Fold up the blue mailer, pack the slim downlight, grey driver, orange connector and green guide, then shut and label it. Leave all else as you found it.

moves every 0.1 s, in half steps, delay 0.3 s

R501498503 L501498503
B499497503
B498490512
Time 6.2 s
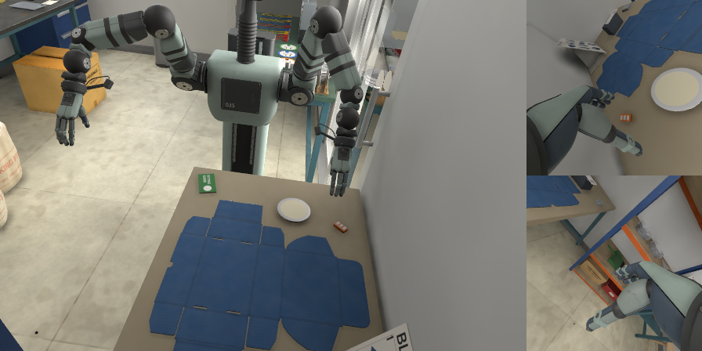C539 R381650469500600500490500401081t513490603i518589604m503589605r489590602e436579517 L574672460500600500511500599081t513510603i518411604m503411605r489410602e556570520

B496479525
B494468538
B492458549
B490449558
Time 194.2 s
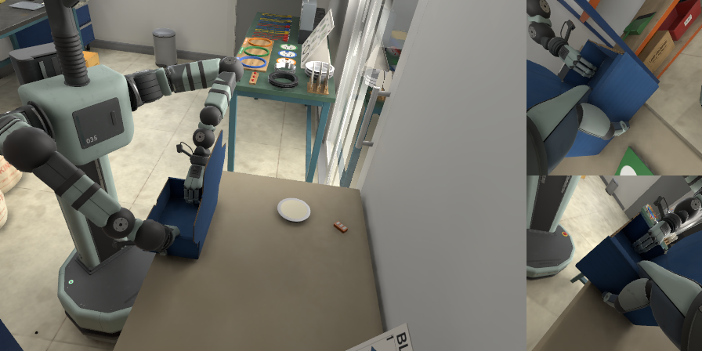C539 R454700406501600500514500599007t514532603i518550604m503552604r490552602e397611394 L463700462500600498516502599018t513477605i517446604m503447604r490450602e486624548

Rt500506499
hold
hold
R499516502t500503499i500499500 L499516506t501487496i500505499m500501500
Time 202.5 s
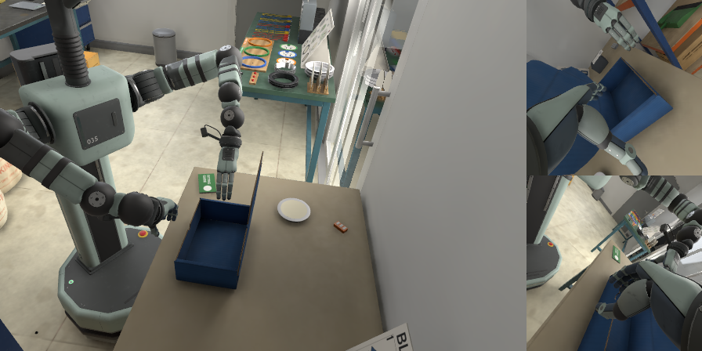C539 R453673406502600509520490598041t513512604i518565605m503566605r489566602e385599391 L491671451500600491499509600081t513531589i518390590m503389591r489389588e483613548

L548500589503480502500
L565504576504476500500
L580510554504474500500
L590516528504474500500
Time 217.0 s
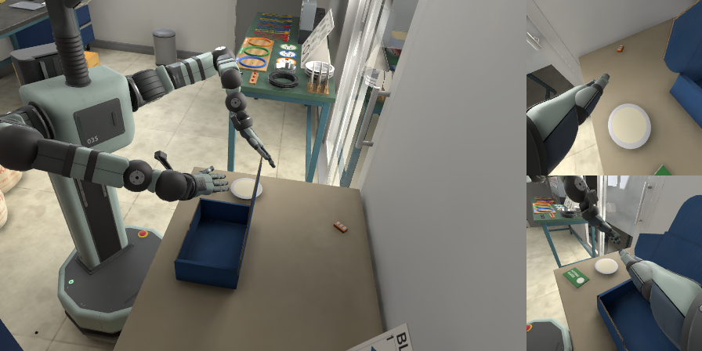C539 R472662434468575558590506543024t547587563i522621581m504626589r486622582e394609392 L507675482475583450404471500024t546413562i523380581m504371586r485378582e476623569

R516500528510530522500 L497494505486482513500
R516500528510530522500 L496494507486482513500
R515502527510528522500 L496494507485480514500
R516504525513530521500 L496496507485480514500
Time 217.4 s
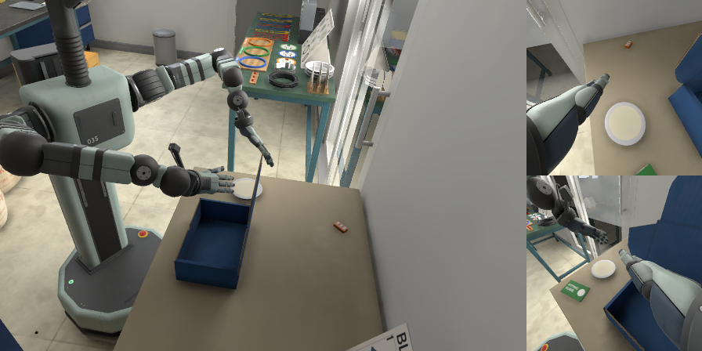C539 R476662440470564570595520523024t547587563i522621581m504626589r486622582e395612391 L507674483474575439409460490024t546413562i523380581m504371586r485378582e475626572

R517504526513530521500 L497496505485482514500
R517504526512530523500 L495496504485480514500
R519504527510530522500 L497494505485480514500
R518506529510530522500 L496494507485480514500
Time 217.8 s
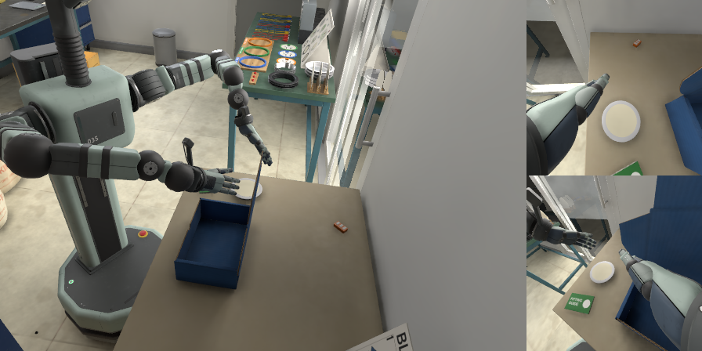C539 R480662446476554581594534505024t547587563i522621581m504626589r486622582e397614392 L507673484477565428415450482024t546413562i523380581m504371586r485378582e472628575

R519504527510530522500 L496494507488482514500
R521506528512530523500 L494496506488482514500
R521506528512530523500 L495496504485480514500
R523508529512530523500 L495496504485480514500
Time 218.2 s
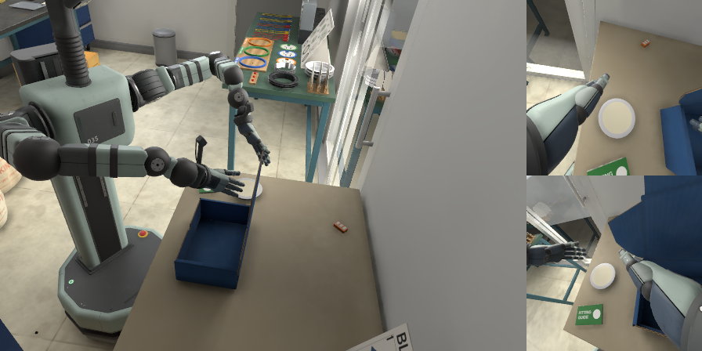C539 R485663452487543589586549489024t547587563i522621581m504626589r486622582e400616394 L507672485481554418424439477024t546413562i523380581m504371586r485378582e470631579

R523508529510530522500 L496494507485480514500
R523510529510530522500 L496494507485480514500
R524508530510530522500 L495494504485482514500
R527510529512530523500 L495494504485482514500
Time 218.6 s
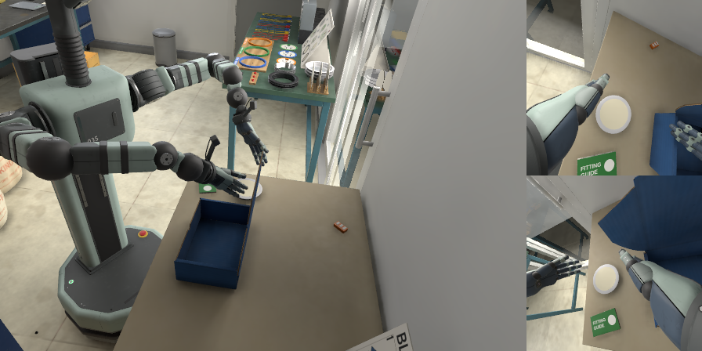C539 R491665459502533594570567475024t547587563i522621581m504626589r486622582e405619399 L507671486489542410436428473024t546413562i523380581m504371586r485378582e467635582

R529510530512530523500 L495494504485480514500
R529510530510530522500 L495496504486480513500
R529510530510530522500 L494496506488480514500
R521506524508524518500 L495496504489486512500
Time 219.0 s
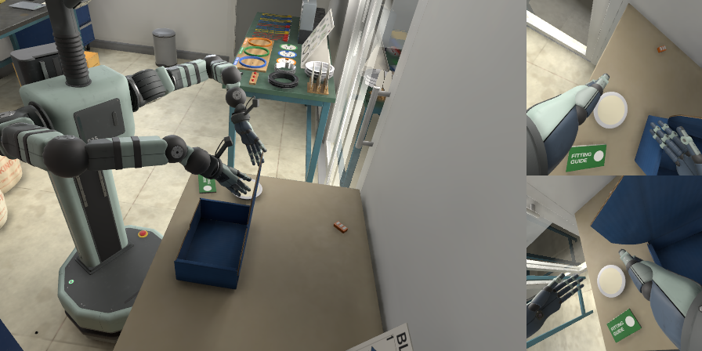C539 R497667464516528595554578468024t547587563i522621581m504626589r486622582e409620403 L507670487497533406447419474024t546413562i523380581m504371586r485378582e465637584

R509502512504512509500
L497498501499498502500
hold
L497496498
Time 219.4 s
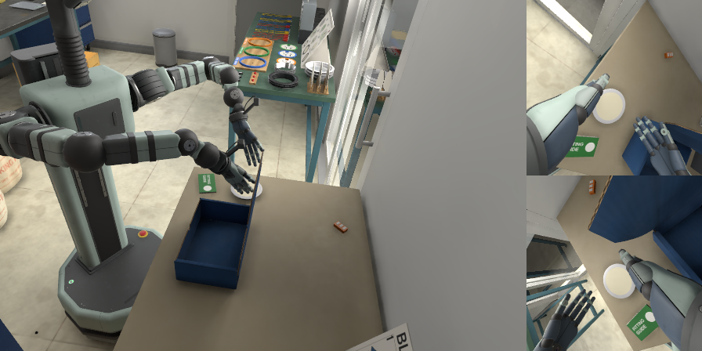C539 R504669470532524592533588465024t547587563i522621581m504626589r486622582e415622412 L507669488507523403459412476024t546413562i523380581m504371586r485378582e463639586

hold
hold
hold
R494498499
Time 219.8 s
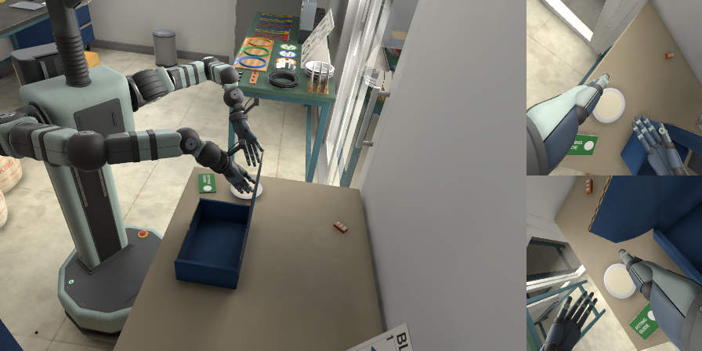C539 R504669470532524592533588465024t547587563i522621581m504626589r486622582e415622412 L507669488508524403460412475024t546413562i523380581m504371586r485378582e463639586

hold
hold
hold
R496522500 L496522500
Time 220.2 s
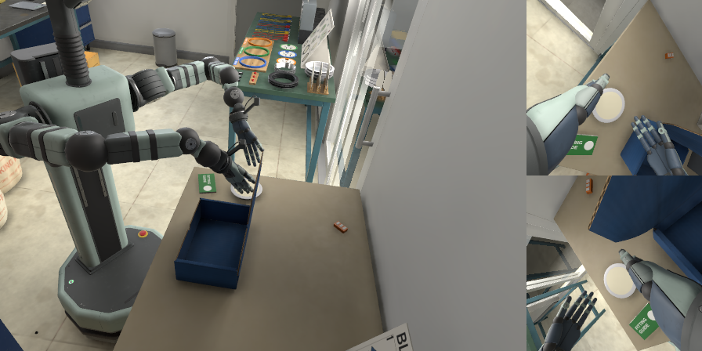C539 R504669470532524592533588465024t547587563i522621581m504626589r486622582e415622411 L507669488507524403460412475024t546413562i523380581m504371586r485378582e463639586

R493544501 L492544498
R492556502500498500500 L490556497500498500500
R492550502 L491552495
R494536510 L491538488
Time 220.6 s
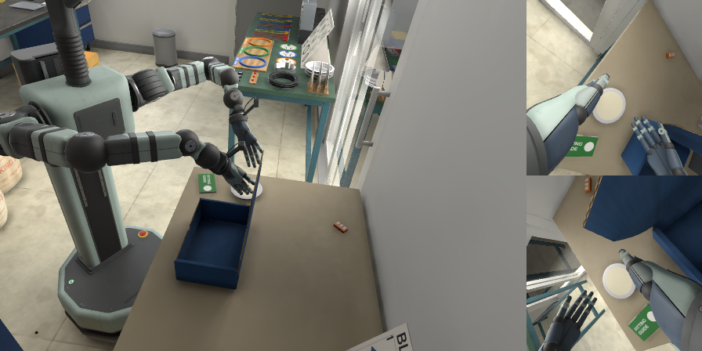C539 R503673470532524592533588465024t547587563i522621581m504626589r486622582e415625411 L506673488507524403460412475024t546413562i523380581m504371586r485378582e462640586

R496518519 L490518481
R499504522 L491504479
R499500518 L494500483
R498498515 L496498486
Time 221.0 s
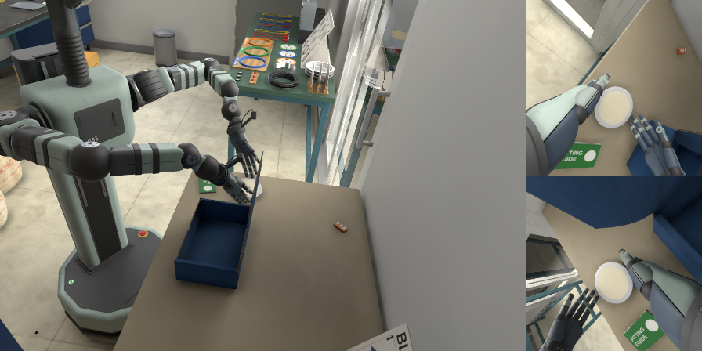C539 R503681472531524592534588466024t547587563i522621581m504626589r486622582e416629411 L505681486508524403460412475024t546413562i523380581m504371586r485378582e462641586

R498498515m500502497 L496498486
Rm499498501
Rm499500499r500498502 L495498493498500499500
Rm499497502 Lr500502503
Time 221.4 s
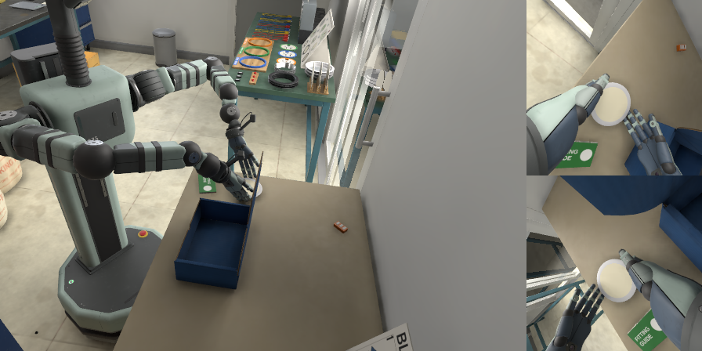C539 R503682475531525592533588465025t547587563i522621581m504629586r486622582e417629413 L505682483509524403460412475025t546413562i523380581m504370583r485377580e465639584

Rm499500498r500498501 Lm499503504
R496496507m499500498r499500500 L498496496r500503504
R496488507m498500498 L498488496m499504505r500504504
R494478506m498499498 L498476496m499505506
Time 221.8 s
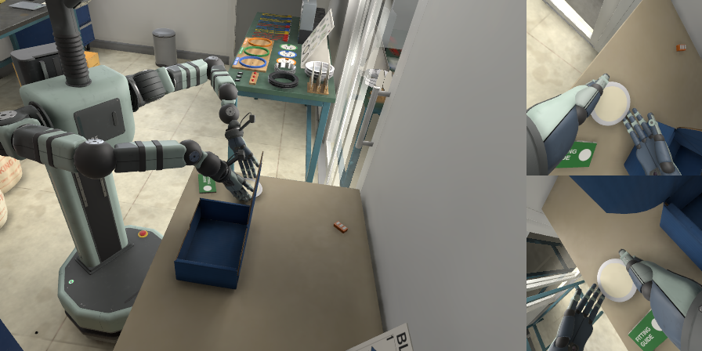C539 R504682475532525591533587464025t547587563i522621581m504629586r485622582e417629414 L504682483509525404460412474026t546413562i523380581m504369582r486376579e466638583

R489464507m499497501r500499501 L490462497r500503504
R483452506m499498500r500498502 L483452497m499505505r500503503
R477446508m500498500 L479448497
R478448506r501497503 L480448498m499504504r500502502
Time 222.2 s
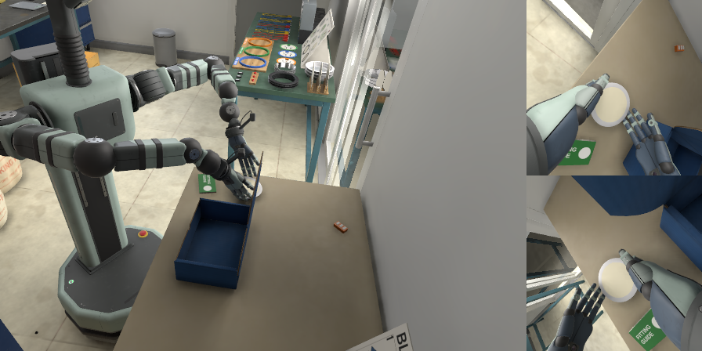C539 R503679476532525591533587464026t547587563i522621581m503631582r484623580e417628414 L505680483509525404460412474025t546413562i523380581m504370585r485378582e466638583

R485466505m500498502 L485464498m499503504r500501502
Rm500498503r501497503 Lm500503504r500500501
R496496502m500498503 Lm500503503r500501501
Rm500498504r501498502 Lm500502503r500501500
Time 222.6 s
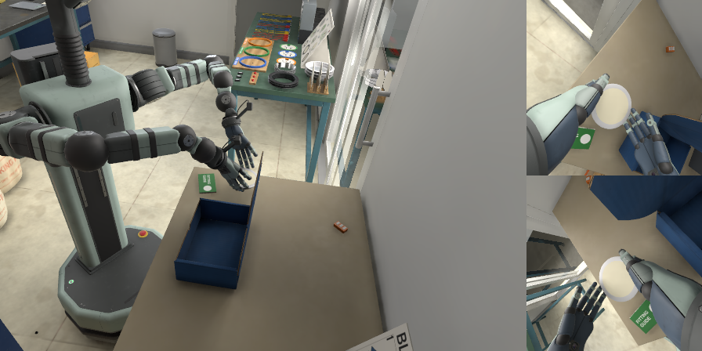C539 R500669476531525592533587465026t547587563i522621581m503630581r485622581e414622411 L501669483509524403460412474024t546413562i523380581m503372586r485379583e466637583

hold
Rm500498504
Lm500505505
R495494502m501497504 L495492497r500501501
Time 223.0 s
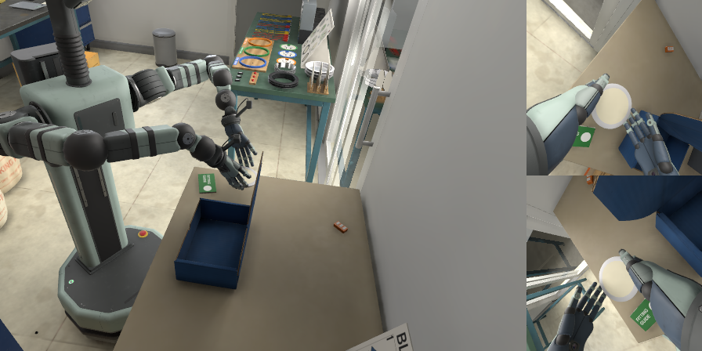C539 R500669476531525592533588465026t547587563i522621581m503630583r485622581e414621411 L501669483509524403460412474025t546413562i523380581m504371586r485380583e466637583

R486472497 L484472491
R475448491m501497504r500500501 L474448485m499502502r500499499
R469436485e479476476 L468436479
R468438479m500496505r500499502 L467436472
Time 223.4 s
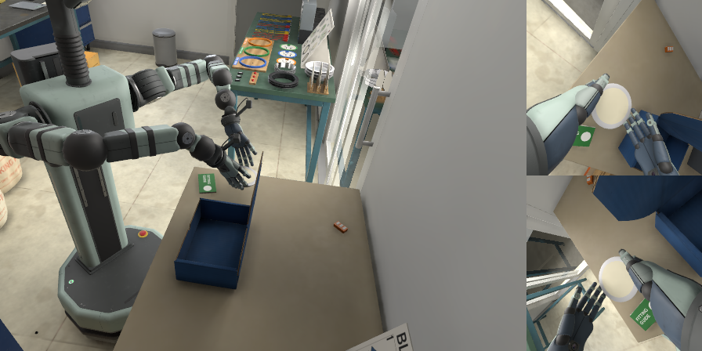C539 R499668476531525592533588465026t547587563i522621581m504630583r485621582e414621411 L501669483509524403460412474024t546413562i523380581m504372587r485380583e466636583

R472448464r500498503 L471446458r500500501
R475460447m500496505r500498502 L475458442m500503503e534448453
R480476434503498499500r500498502 L479476428r500500501
R484488427r500497503 L484490419m500504504r500499499
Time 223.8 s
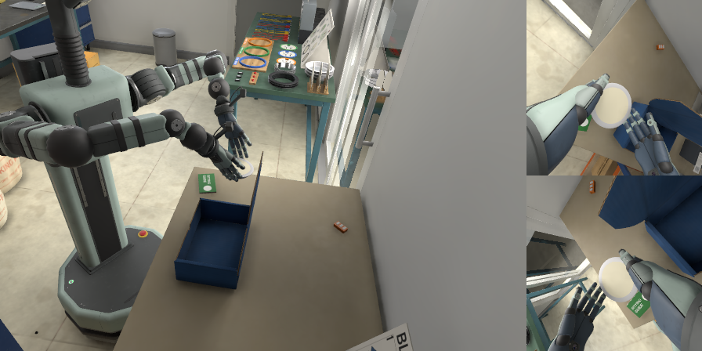C539 R494657472532525592533588465026t547587563i522621581m504629585r485622582e410616406 L495657478509524403460412474025t546413562i523380581m503370585r485378582e468630580

R489496422m499497504r500499500 L486494416r501501501
R490498425r500500499 L487496417r501501501
R489498422m499498503r500501499 L487494417
R488498424m499496505 L485494418m500505505r500500499
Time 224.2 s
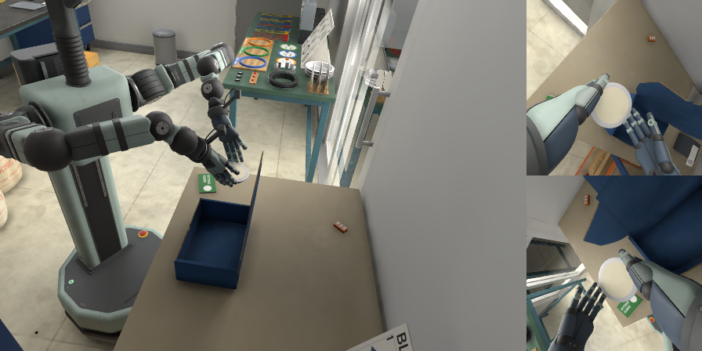C539 R490653456531525592533588465025t547587563i522621581m504629586r485620584e401613397 L491653462509525403460412474025t546413562i523380581m503371584r485377581e477616564

R488498424m499496504r500501499 L486496416r500501500
R489498422 L488496415m500504505r500501501
R489498422m500497503 L490498416m500503504e511488412
R488496424m500497503 L490496416r500500501
